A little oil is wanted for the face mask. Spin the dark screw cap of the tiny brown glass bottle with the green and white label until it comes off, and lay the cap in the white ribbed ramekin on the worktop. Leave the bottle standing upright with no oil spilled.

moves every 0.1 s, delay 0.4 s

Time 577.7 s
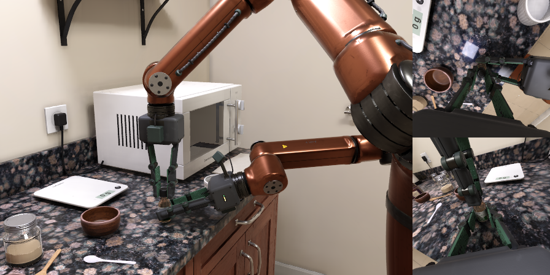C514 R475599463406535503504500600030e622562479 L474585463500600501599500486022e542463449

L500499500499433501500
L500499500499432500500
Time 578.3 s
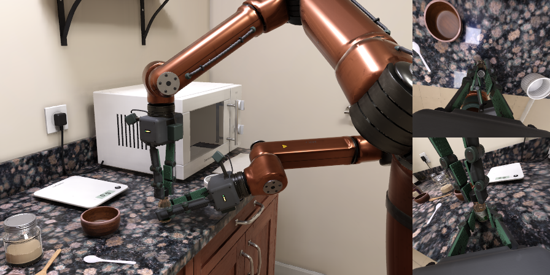C514 R475599463406535504504500600030e622562479 L474585463500600501548499588022e552475461

L499499500500433499500
L499499499500432499500e505517508
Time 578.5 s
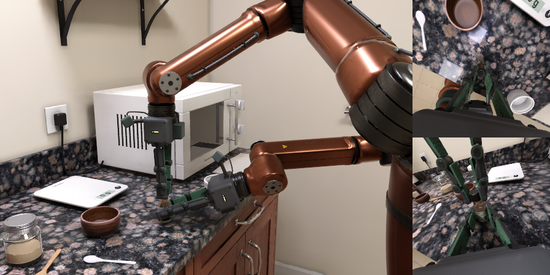C514 R475599463406535504504500600030e622562479 L474585463500600501510499600022e555479463

L500499499500432500500
L500499499500432500500
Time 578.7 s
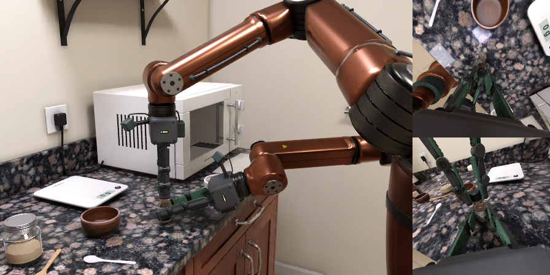C514 R475599463406535504504500600030e622562479 L474585463500600501470499595022e557483466

L500499500500433499500e504513505
L500499500500433499500
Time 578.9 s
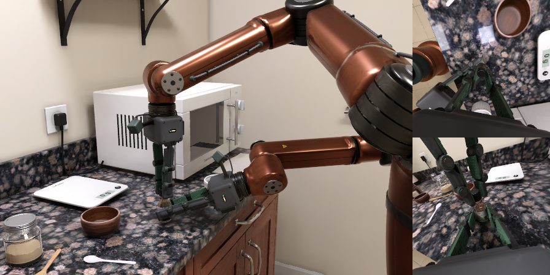C514 R475599463406535504504500600030e622562479 L474585463500600501435499576022e558486467

L500499500500433499500
L500499499501432499500e502512504
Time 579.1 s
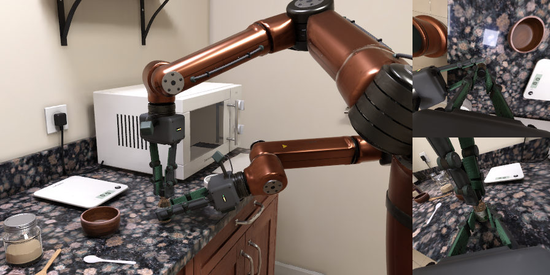C514 R475599463406535504504500600030e622562479 L474585463499600501410499544022e559489469

L500498499501432500500
L500498499501432500500
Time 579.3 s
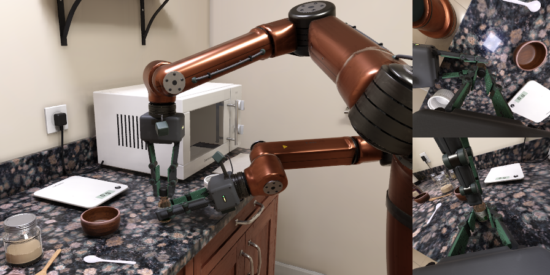C514 R475599463406535504504500600030e622562478 L474585463499600500400499506022e560492470

L500496500500444500500
L500496500500466500500
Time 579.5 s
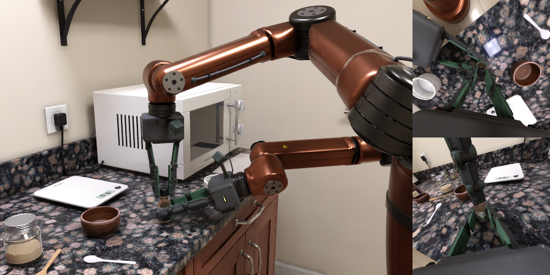C514 R475599463406535504504500600030e622562479 L474585463499600500406500467022e561494471

L500496500e498497499
Le499496499
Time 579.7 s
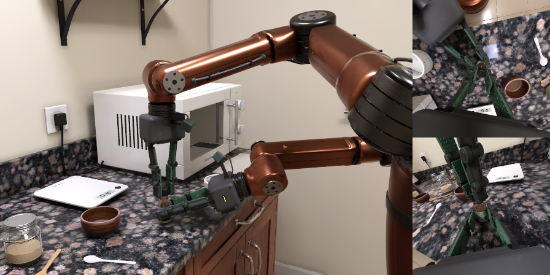C514 R475599463406535504504499600030e622562479 L474584463499600500427500432022e561496471

L500498500500499500500
hold
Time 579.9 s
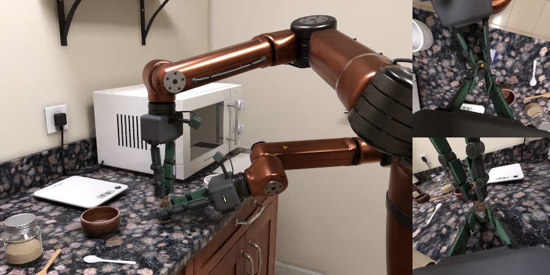C514 R475599463406534504504500600030e622563479 L474584463499600501457500410022e562499472

hold
hold
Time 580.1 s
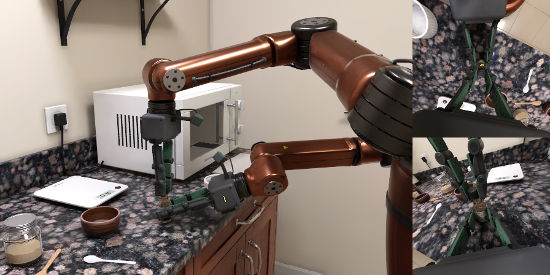C514 R475599463406534504504500600030e622563479 L474583463499600500468500405022e562499472

L501495499
L501490499
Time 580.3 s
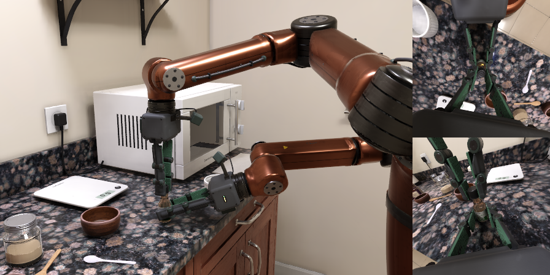C514 R475599463406534504504500600030e622562478 L474583463499600500468500405022e562498472

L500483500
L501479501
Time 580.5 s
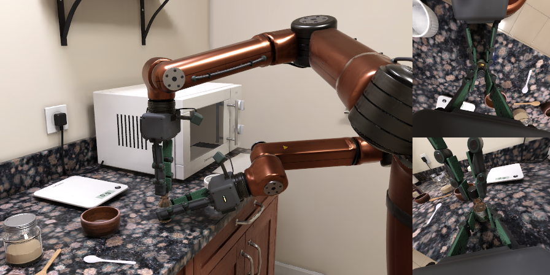C514 R475599463406534504504500600030e622562478 L474583463499600500469500405022e562498472

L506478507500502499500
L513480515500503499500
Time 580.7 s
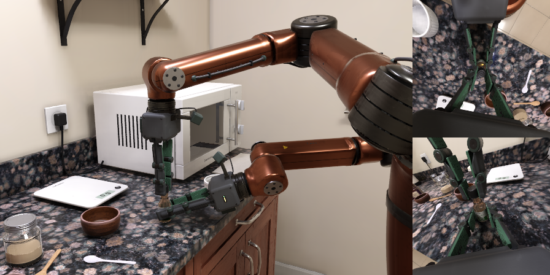C514 R475599463406534504504500600030e622562478 L474582463499600500469500405022e562498472

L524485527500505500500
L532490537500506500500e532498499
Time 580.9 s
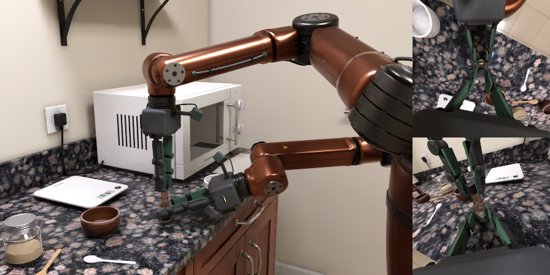C514 R475599463406534504504500600030e622562478 L474579463499600500468500405023e562497472

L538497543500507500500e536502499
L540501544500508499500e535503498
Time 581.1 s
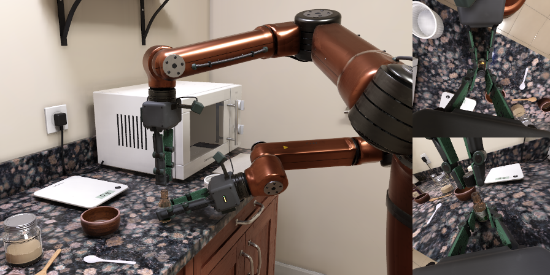C514 R475599463406534504504500600030e622562478 L475576464500600500468500405023e563495471

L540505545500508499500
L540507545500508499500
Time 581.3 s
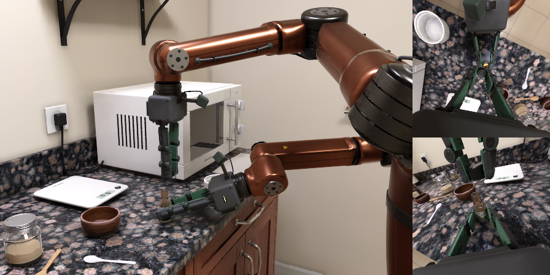C514 R475599463406534504504500600030e622562478 L479573469500600501465500406024e566494471

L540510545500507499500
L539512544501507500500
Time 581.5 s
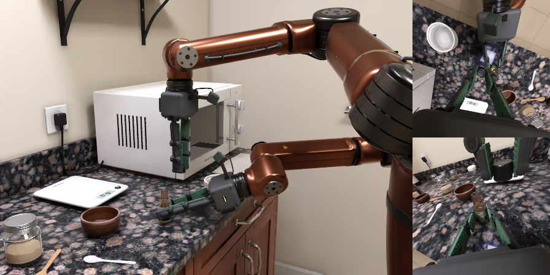C514 R475599463406534504504500600030e622563478 L485573476499600500461500408024e573494471

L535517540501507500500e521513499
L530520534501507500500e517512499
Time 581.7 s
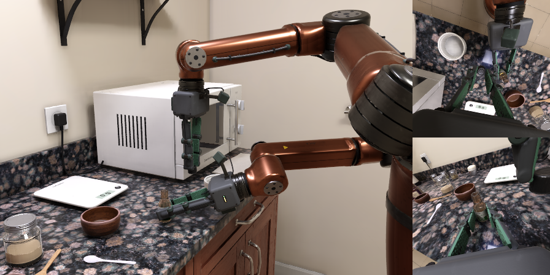C514 R475599463406534504504500600030e622563479 L492573484500600500456500410023e579495471

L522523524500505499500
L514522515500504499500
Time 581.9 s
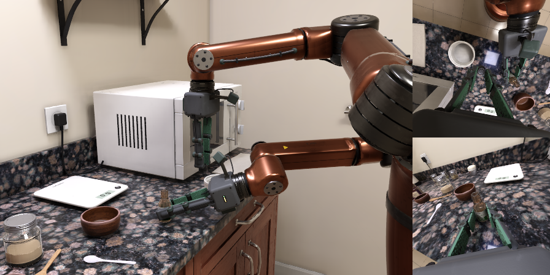C514 R475599463406534504504500600030e622563479 L499575492500600499453499412023e584498471

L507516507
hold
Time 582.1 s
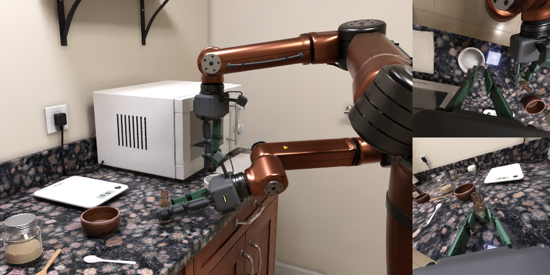C514 R475599463406534504504500600030e622563479 L505578499500600500449499414022e588500470

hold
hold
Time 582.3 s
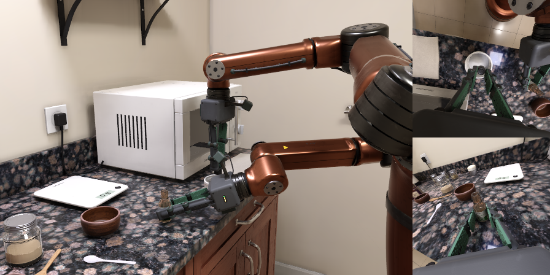C514 R476599463406534504504500600030e622563479 L508582503500600499446499416022e591502470

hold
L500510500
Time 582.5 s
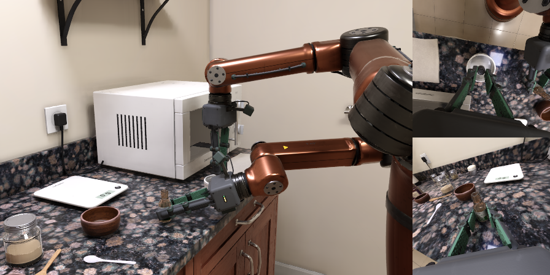C514 R476599463406534504504500600030e622563479 L510585504501600499445500416022e591504471

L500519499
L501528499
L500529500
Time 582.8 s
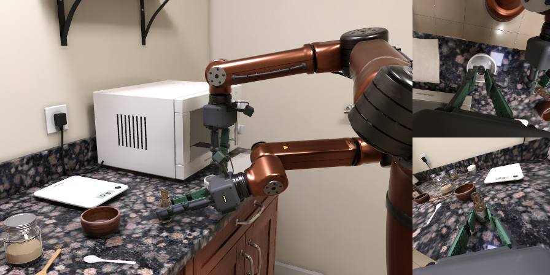C514 R476599463406534504504500600030e622563479 L510585505501600500445500416022e591505471

L500524500
L500518500
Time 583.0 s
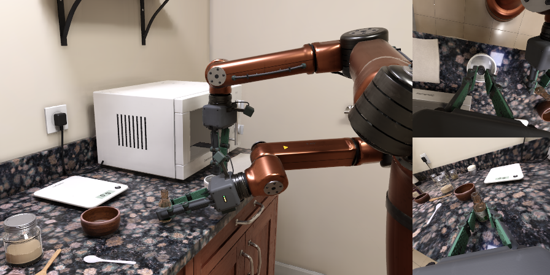C514 R476599463406534504504500600030e622563479 L510586505500600500445500416022e591505471

hold
L501507500501500500500
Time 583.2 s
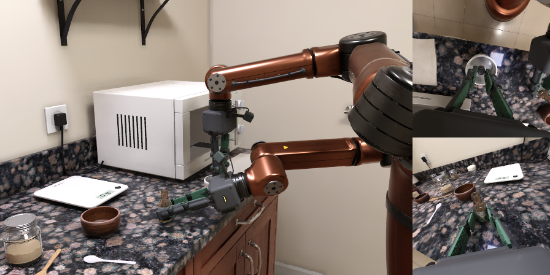C514 R476599463406534504504500600030e622563479 L510590504501600499445500416022e591507471

hold
hold
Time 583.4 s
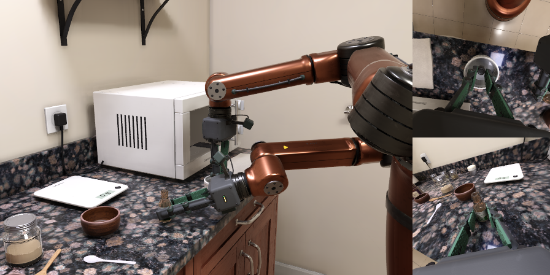C514 R476599463406534504504500600030e622563479 L509595505501600499445500416022e590510472

hold
R499500500500500500526 L501507500500500500515
